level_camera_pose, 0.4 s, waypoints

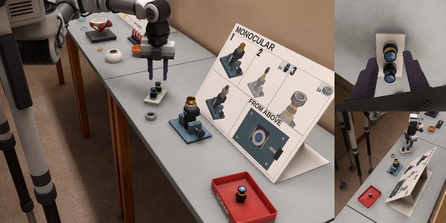R -29 535 1057, 0 100 0, 100 0 -8, 37. Base. Camera 613, 0 54 84, 100 -1 0
R493634514500600500600500492037 B500500500

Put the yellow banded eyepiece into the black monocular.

R493636514500600500600500492040
